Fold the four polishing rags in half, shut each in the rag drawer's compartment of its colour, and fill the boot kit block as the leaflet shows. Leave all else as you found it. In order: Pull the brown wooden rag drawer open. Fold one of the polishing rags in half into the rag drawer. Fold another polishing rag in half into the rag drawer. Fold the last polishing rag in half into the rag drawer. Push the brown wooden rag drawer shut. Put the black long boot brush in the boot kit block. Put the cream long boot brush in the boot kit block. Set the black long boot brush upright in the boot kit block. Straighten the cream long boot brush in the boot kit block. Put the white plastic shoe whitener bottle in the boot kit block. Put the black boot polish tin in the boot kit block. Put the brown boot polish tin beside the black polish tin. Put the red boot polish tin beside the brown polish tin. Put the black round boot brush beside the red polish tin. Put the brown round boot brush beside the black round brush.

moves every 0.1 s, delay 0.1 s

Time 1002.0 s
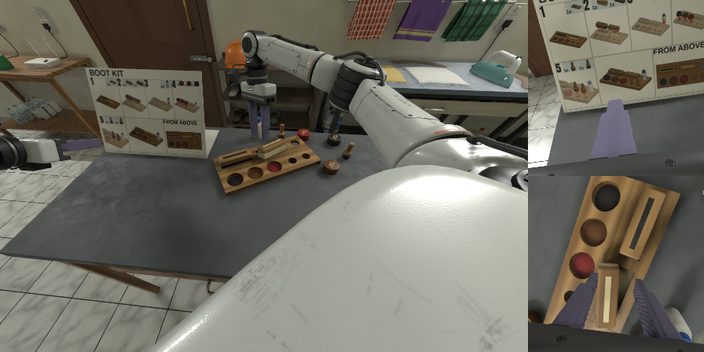C548 R503598382505596473441525577054e544538342 L378583360509554584599500489000e393555232 E460549

R517508509493495498504
R513505506496496498497
R507503504498498499500
R504502502
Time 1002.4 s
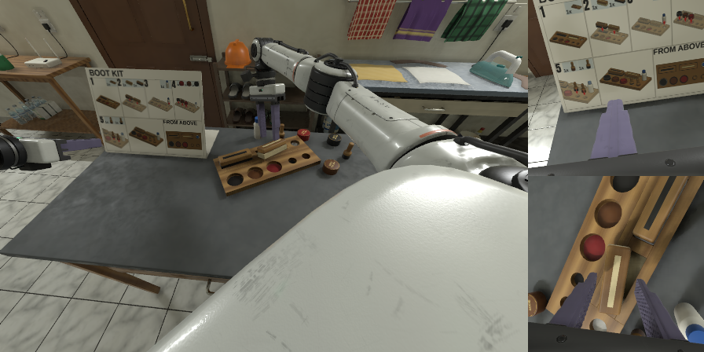C548 R510601385508593464436533570058e530538340 L378583360509554584599500489000e393555232 E460549

R501500501
hold
hold
hold
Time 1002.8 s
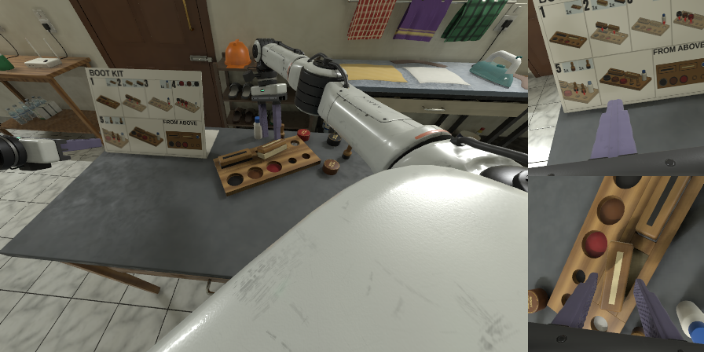C548 R510601386509593464436533570056e529537339 L378583360509554584599500489000e393555232 E460549

hold
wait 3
R500501500
R500502500
R500503500501500499500
